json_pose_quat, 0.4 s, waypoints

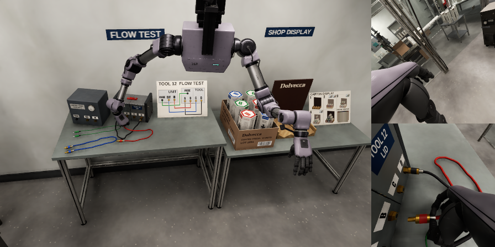R -99 -591 36, -47 -28 -84, 39 79 -48, 0, tips 14 34 108, 21 54 109, 5 44 63, -12 42 56, -28 39 51. L 594 425 350, 0 0 -100, -100 0 0, 96, tips 15 12 123, 26 -105 124, 5 -106 125, -16 -106 122, -40 -102 103. Base. Camera 1467 -90 1191, -81 -1 -59, -3 100 3
{"right": {"position": [-0.099, -0.591, 0.036], "rotation": [0.198, -0.255, -0.924, 0.206], "gripper": 0.000, "thumb": [0.014, 0.034, 0.108], "index": [0.021, 0.054, 0.109], "middle": [0.005, 0.044, 0.063], "ring": [-0.012, 0.042, 0.056], "little": [-0.028, 0.039, 0.051]}, "left": {"position": [0.594, 0.425, 0.350], "rotation": [0.000, -0.707, 0.707, 0.000], "gripper": 0.096, "thumb": [0.015, 0.012, 0.123], "index": [0.026, -0.105, 0.124], "middle": [0.005, -0.106, 0.125], "ring": [-0.016, -0.106, 0.122], "little": [-0.040, -0.102, 0.103]}, "base": [0.000, 0.000, 0.000]}

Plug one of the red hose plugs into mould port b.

{"right": {"position": [-0.114, -0.592, 0.034], "rotation": [0.194, -0.269, -0.921, 0.203], "thumb": [0.016, 0.041, 0.106], "index": [0.021, 0.048, 0.106], "little": [-0.027, 0.040, 0.051]}, "left": {"position": [0.593, 0.425, 0.350]}}
